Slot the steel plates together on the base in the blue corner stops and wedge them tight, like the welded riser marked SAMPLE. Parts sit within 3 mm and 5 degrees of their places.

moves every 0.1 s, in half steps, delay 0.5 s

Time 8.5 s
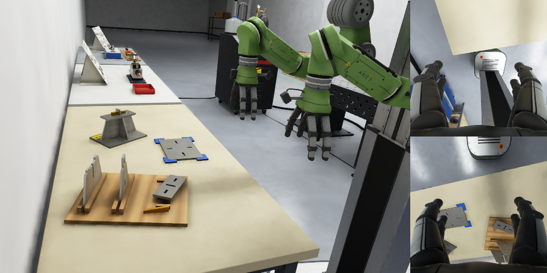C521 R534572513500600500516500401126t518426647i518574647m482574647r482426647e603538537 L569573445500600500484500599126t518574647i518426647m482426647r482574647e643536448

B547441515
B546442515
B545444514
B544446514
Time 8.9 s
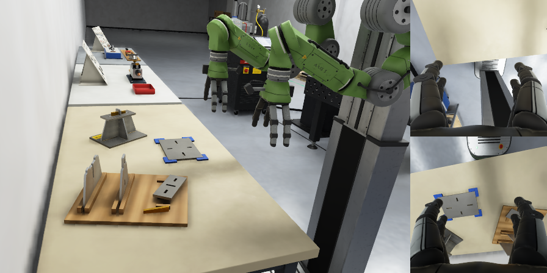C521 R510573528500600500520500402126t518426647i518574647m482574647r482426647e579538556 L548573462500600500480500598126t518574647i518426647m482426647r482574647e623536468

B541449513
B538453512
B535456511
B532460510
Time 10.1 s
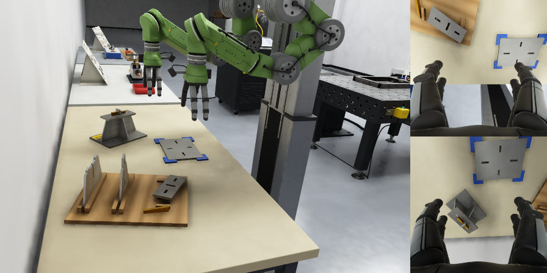C521 R450573562500600500530500405126t518426647i518574647m482574647r482426647e514538598 L495573501500600500470500595126t518574647i518426647m482426647r482574647e567536515

hold
hold
hold
hold
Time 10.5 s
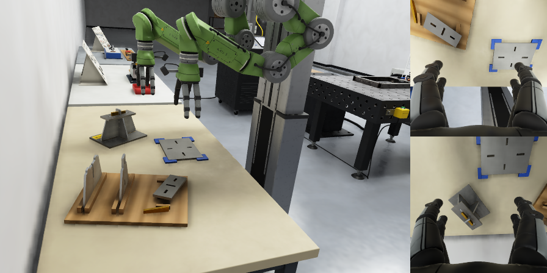C521 R444573565500600500531500405126t518426647i518574647m482574647r482426647e506538602 L489573504500600500469500595126t518574647i518426647m482426647r482574647e561536520

hold
hold
hold
R501498504 L491502489500492500500t500499500i500501500m500501500r500499500
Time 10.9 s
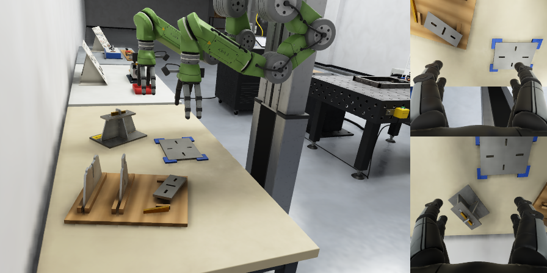C521 R445573564500600500531500405126t518426647i518574647m482574647r482426647e506538602 L490573503500600500469500595126t518574647i518426647m482426647r482574647e560536520

R499498511 L473506475500482500500t500493500i500507500m500507500r500493500
R494500522 L452512461500472500500t500488500i500512500m500512500r500488500
R490500533 L438516450498462501500t500489500i500511500m500511500r500489500
R486500541 L425518440498454501500t500491500i500511500m500511500r500489500
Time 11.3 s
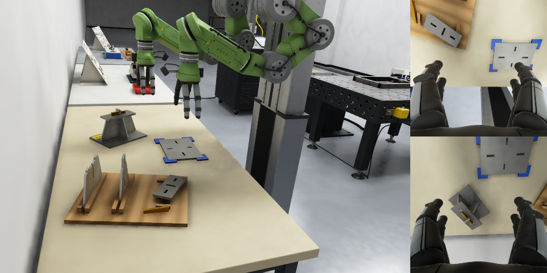C521 R444573565500600500531500405126t518426647i518574647m482574647r482426647e506538602 L490573504500600500469500595126t518574647i518426647m482426647r482574647e560536520

R484498548 L417518433498450501500t500494500i500511500m500511500r500489500
R483500556 L416518429500448503500t500495500i500511500m500511500r500489500e411508461
R484498564 L416520429498448504500t500495500i500511500m500511500r500489500e417498459
R480498569 L417520430498448504500t500493500i500511500m500511500r500489500
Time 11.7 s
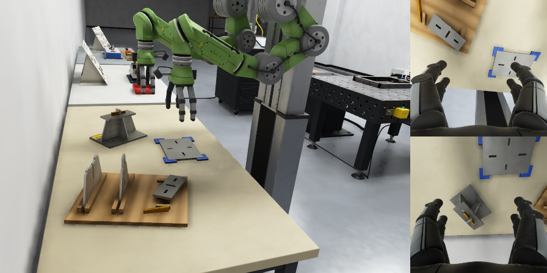C521 R443573568500600500531500405126t518426647i518574647m482574647r482426647e506538602 L483575498501600501455500589113t518564647i518436647m482436647r482564647e554537518

R478498573 L416520431497448502500t500492500i500511500m500511500r500489500
R478500576 L414520430497448502500t500492500i500511500m500511500r500489500
R476500577 L413520428498448504500t500492500i500512500m500512500r500488500
R475500578 L414520430498448504500t500491500i500512500m500512500r500488500
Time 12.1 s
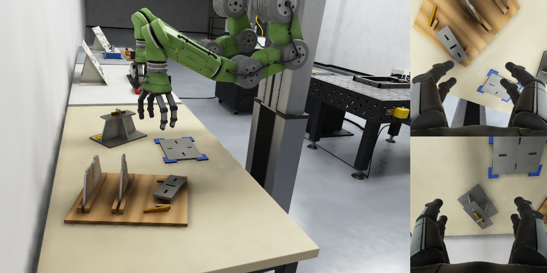C521 R439573578500600500531499405126t518426647i518574647m482574647r482426647e506537605 L465579484501600501427500568092t518556647i518449647m482449647r482551647e535540511

R478498579 L419518432498448504500t500491500i500505500m500505500r500495500
R479498577 L430516440497456505500t500489500i500506500m500506500r500494500
R480498574 L445512452497464505500t500488500
R480498572 L463508468498474504500t500497499i500508498m500508498r500492498
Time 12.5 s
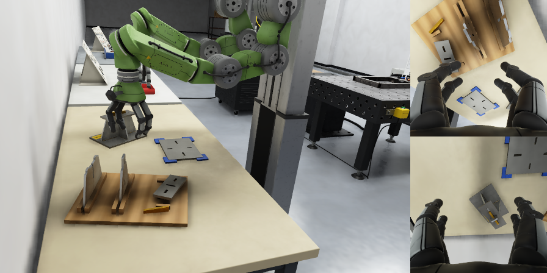C521 R435573593500600499531499405126t518426647i518574647m482574647r482426647e506537608 L448584469502600501407501537069t518546647i518462647m482462647r482538647e517539501

R482498568 L477502480498484504500t500489497i500518495m500518495r500481495
R484498561 L491500492497492502500t500498500i500502500m500502500r500498500
R486498554 L499500498t500491499i500507499m500507499r500494499
R487498545 L501500502t500502501i500491502m500491502r500510502
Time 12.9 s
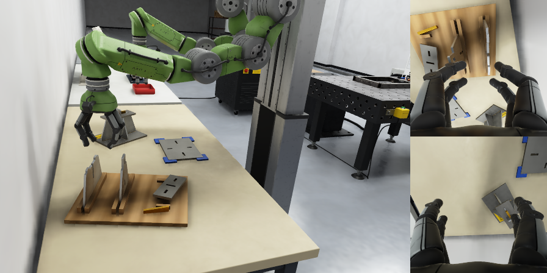C521 R429573609501600499531499405126t518426647i518574647m482574647r482426647e503535612 L431588456501600501400501504048t518534647i518471647m482471647r482529647e501535491

R490500536
R494500525
R497498515 Li500496501m500496501
R501498507
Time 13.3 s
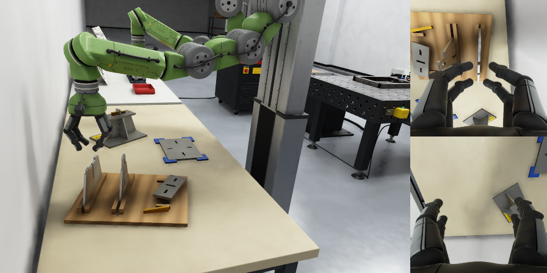C521 R425573623501600499531499405126t518426647i518574647m482574647r482426647e498534615 L427589452500600500400500493029t518526646i518481645m482481645r482519645e495531488

R502498503
hold
hold
hold
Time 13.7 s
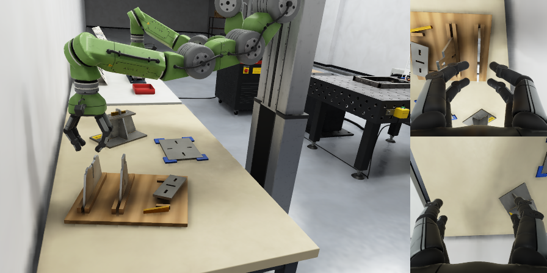C521 R423573629500600500531500405126t518426647i518574647m482574647r482426647e495534617 L426589452500600499400500494037t518527646i518474646m482474646r482526646e495531488

hold
hold
R504498499 L506498501
hold
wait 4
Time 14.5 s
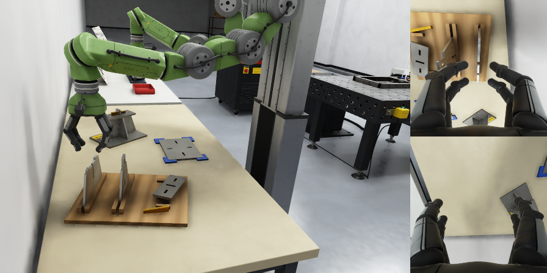C521 R423573630500600500531500405126t518426647i518574647m482574647r482426647e495534618 L426589452500600499400500494038t518527646i518473647m482473647r482527646e495531488

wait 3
L501514502t500498500i500503500m500503500r500499500
L501532502t500493500i500505500m500505500r500493500
L501554502t500490500i500505500m500505500r500490500
L500564500501502502500t500496500i500505500m500505500r500496500
L501564502t500496500i500505500m500505500r500496500
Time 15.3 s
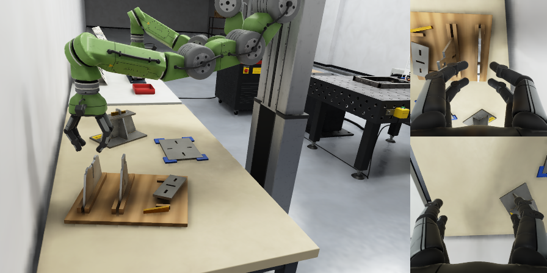C521 R423573630500600500531500405126t518426647i518574647m482574647r482426647e495534618 L427589452500600499400500494038t518527646i518473647m482473647r482527646e496531488

L503554500i500504499m500504499r500497500
L503538500t500491497i500512496m500512496r500488496
R504498502 L503522500t500499500i500502500m500502500r500499500
L503508500t500495498i500509497m500509497r500492497
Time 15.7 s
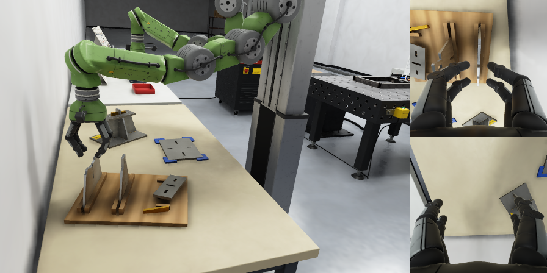C521 R423573630500600500531500405126t518426647i518574647m482574647r482426647e495534618 L427595452500600499400500494028t518521646i518477647m482477647r482522646e495533488

Lt500504502i500496502m500496502r500504502
hold
Lr500505502
Lt500498500i500501501m500501501r500499501
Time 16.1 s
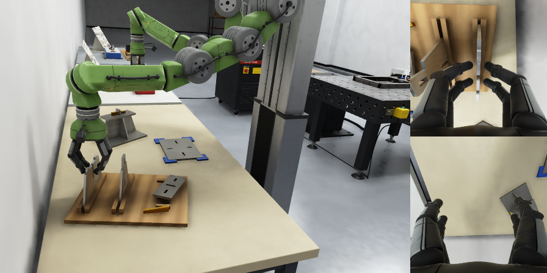C521 R423573630500600500531500405126t518426647i518574647m482574647r482426647e495534618 L426607452500600500400500494016t518516646i518484646m482484646r482516646e495534487

Lt500495500i500505500m500505500r500496500
Lt500495500
Lt500495500i500505500m500505500r500495500
Lt500495500i500505500m500505500r500496500
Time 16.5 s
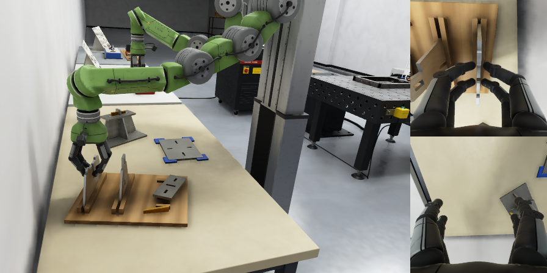C521 R423573630500600500531500405126t518426647i518574647m482574647r482426647e495534618 L426608452500600500400500494015t518516646i518485646m482485646r482514646e495535487

Lt500495500i500505500m500505500r500496500
Lt500499500i500503500m500503500r500495500
Lt500495498i500507497m500507497r500494498
Lt500485493i500521489m500521489r500480490
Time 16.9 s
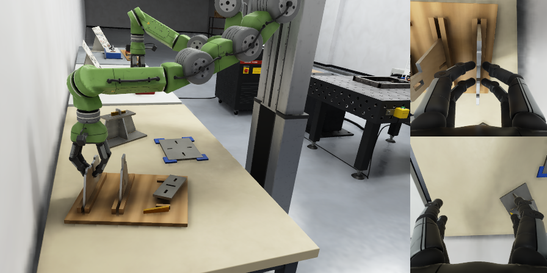C521 R423573630500600500531500405126t518426647i518574647m482574647r482426647e495534618 L426608452500600500400500494010t518513647i518487647m482487647r482513646e495535487

Lt500477486i500533479m500533479r500469480
Lt500475484i500535476m500535476r500466477
Lt500476485i500535477m500534477r500467478
hold
hold
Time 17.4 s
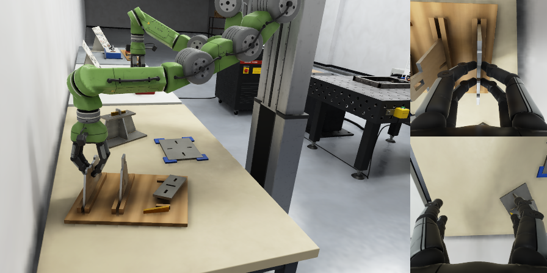C521 R423573630500600500531500405126t518426647i518574647m482574647r482426647e495534618 L426608452500600500400500494003t518509647i518490647m482490647r482509647e495535487

hold
L503490500
L503484500
L501470502
L501456502
L504448502
L504442502
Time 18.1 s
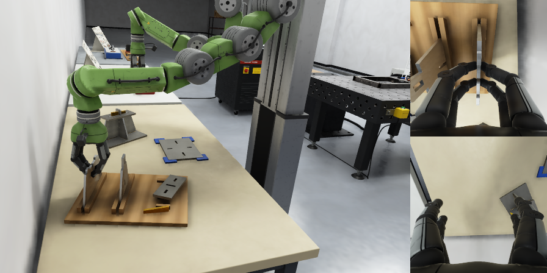C521 R423573630500600500531500405126t518426647i518574647m482574647r482426647e495534618 L426609452500600500400500495000t518507646i518492646m482492646r482507646e495535488

L503454500
L501468502
L503484500
hold
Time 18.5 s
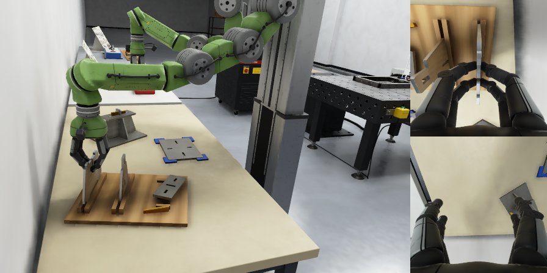C521 R423573630500600500531500405126t518426647i518574647m482574647r482426647e496534618 L426603452500600500400500494000t518507646i518492646m482492646r482508646e496535488

hold
hold
hold
hold
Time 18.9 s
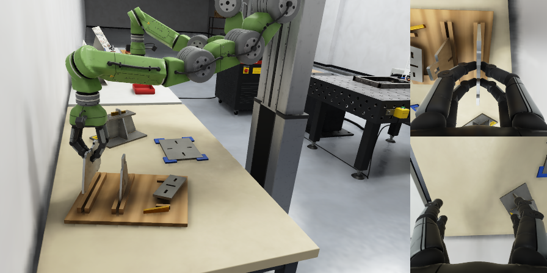C521 R423573630500600500531500405126t518426647i518574647m482574647r482426647e496534618 L426596452499600500400499494000t518507646i518492646m482492646r482508646e496533488

L502492503
L504492505
hold
L504494502
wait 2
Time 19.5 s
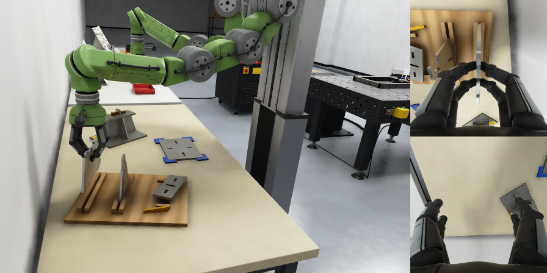C521 R423573630500600500531500405126t518426647i518574647m482574647r482426647e496534618 L426596452500600500400500494000t518507646i518492646m482492646r482508646e496533488

L504474502500498500500
L505454503
L507428509500496500500
L513414520499496498500
L526406543499494498500
L540420568502492499500
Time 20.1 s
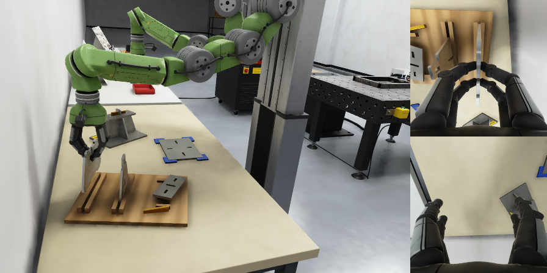C521 R423573630500600500531500405126t518426647i518574647m482574647r482426647e496534618 L426596452500600500400500494000t518507646i518492646m482492646r482508646e496533488

L551446587502492499500
L558470600502494499500
L561490604500494497500
L562498601502494496500
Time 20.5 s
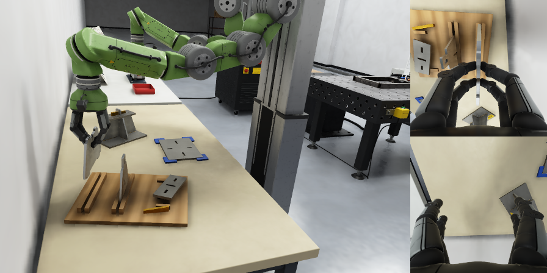C521 R423573630500600500531500405126t518426647i518574647m482574647r482426647e496534618 L428584454500600499400500492000t518507646i518492646m482492646r482508646e497531489

L562504601502494496500
L560504603503494498500
L560502603502494499500
L560502603500494497500
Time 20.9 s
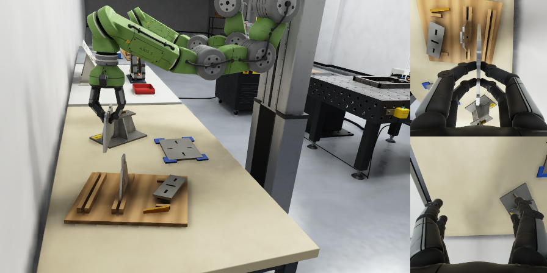C521 R423573630500600500531500405126t518426647i518574647m482574647r482426647e496534618 L437573470499600499401499487000t518507646i518492646m482492646r482508646e506534499

R503498500 L563502603502494496500
L563502603502494496500
L563502603502494499500
L563504603502494499500
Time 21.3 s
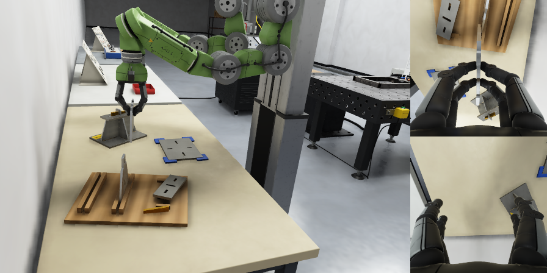C521 R423573630500600500531500405126t518426647i518574647m482574647r482426647e495534618 L449573491499600499402499483000t518507646i518492646m482492646r482508646e519538510

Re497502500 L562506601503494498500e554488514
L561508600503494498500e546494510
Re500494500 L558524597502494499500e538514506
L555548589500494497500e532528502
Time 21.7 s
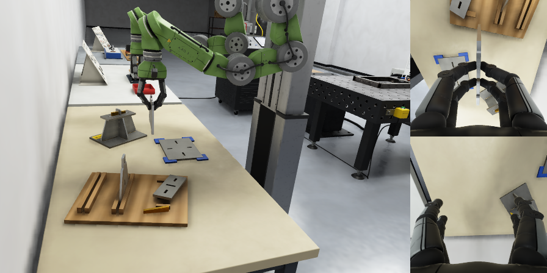C521 R423573630500600500531500405126t518426647i518574647m482574647r482426647e495534618 L461574512500600499402500478000t518507646i518492646m482492646r482508646e533539517

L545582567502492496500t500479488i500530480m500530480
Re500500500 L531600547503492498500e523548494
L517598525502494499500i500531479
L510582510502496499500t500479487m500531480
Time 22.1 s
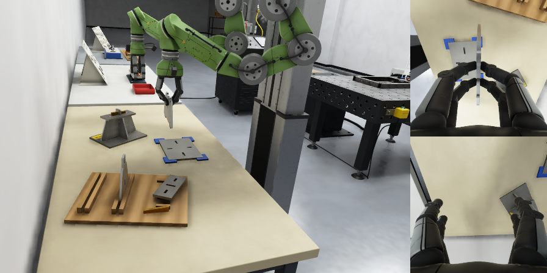C521 R423573630500600500531500405126t518426647i518574647m482574647r482426647e495534618 L473576533500600500403500474000t518507646i518492646m482492646r482508646e545539521

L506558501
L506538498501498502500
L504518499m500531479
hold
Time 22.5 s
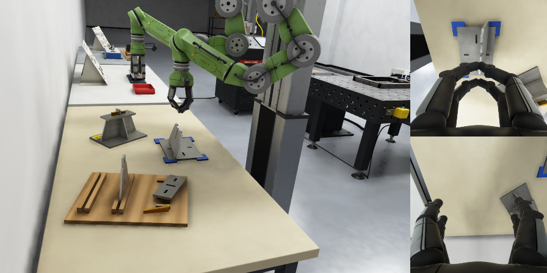C521 R423573630500600500531500405126t518426647i518574647m482574647r482426647e495533618 L481590548501600499405501469000t518505645i518495645m482495644r482505644e550547521

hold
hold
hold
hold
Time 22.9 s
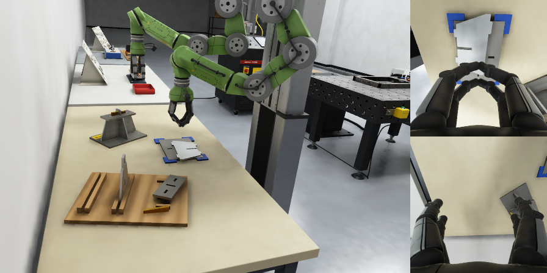C521 R423573630500600500531500405126t518426647i518574647m482574647r482426647e495533618 L482603549502600500406501467000t518505645i518495645m482495645r482504644e552553520

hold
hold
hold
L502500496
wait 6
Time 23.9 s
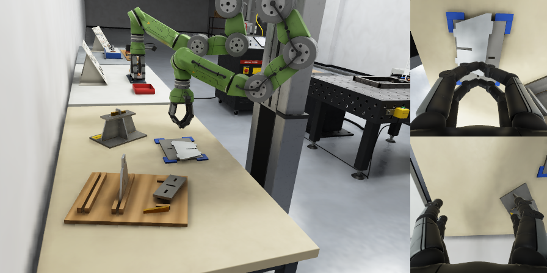C521 R423573630500600500531500405126t518426647i518574647m482574647r482426647e495533618 L482604549501600500406501467000t518505645i518495645m482495645r482504644e552554520

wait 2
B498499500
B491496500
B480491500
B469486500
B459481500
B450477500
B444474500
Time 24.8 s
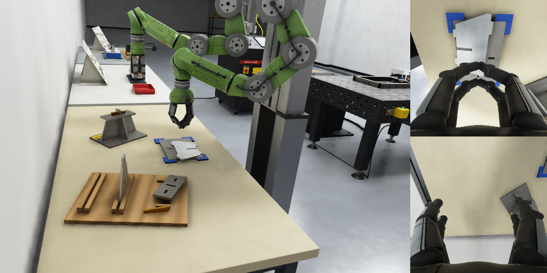C521 R423573630500600500531500405126t518426647i518574647m482574647r482426647e495533618 L483604549501600500406501467000t518505645i518495645m482495645r482504644e552554520

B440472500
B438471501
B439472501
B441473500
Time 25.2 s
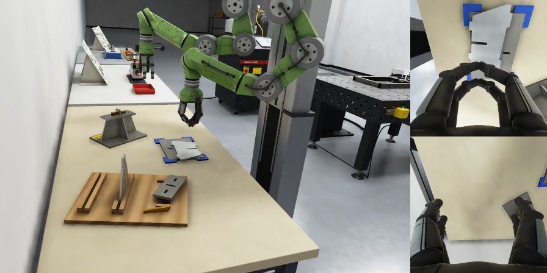C521 R434573640500600500531500405126t518426647i518574647m482574647r482426647e505533626 L494604559501600500406501467000t518505645i518495645m482495645r482504644e562554528

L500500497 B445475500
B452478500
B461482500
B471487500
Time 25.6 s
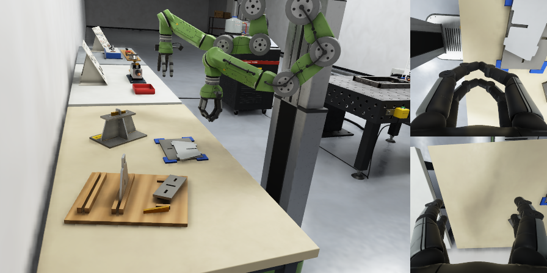C521 R455573660500600500531500405126t518426647i518574647m482574647r482426647e524533645 L514604578501600500406501467000t518505645i518495645m482495645r482504644e581554547

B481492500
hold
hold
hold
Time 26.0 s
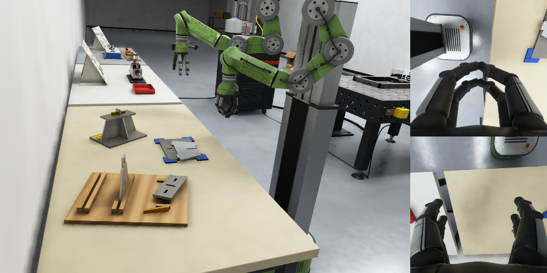C521 R473572676500600500531500405126t518426647i518574647m482574647r482426647e543533662 L532603595501600500406501467000t518505645i518495645m482495645r482504644e600554564

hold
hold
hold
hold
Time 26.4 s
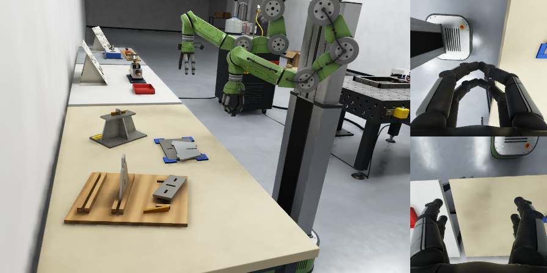C521 R478572681500600500531500405126t518426647i518574647m482574647r482426647e550533668 L538603599501600500406501467000t518505645i518495645m482495645r482504644e607554571

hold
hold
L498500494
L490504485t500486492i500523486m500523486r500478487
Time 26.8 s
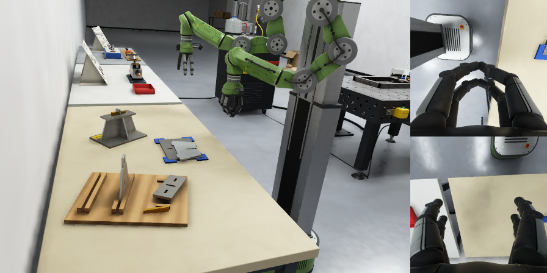C521 R477573680500600500531500405126t518426647i518574647m482574647r482426647e549533668 L536604599501600500406501467000t518505645i518495645m482495645r482504644e607554570

L479506470t500515503i500492502m500492502r500509502
L466510453500502500500t500545504i500457504m500457504r500544504e481492502
L453514440t500548502i500447503m500447502r500552503
L445516434500502503500t500536499i500454499m500455499r500545499
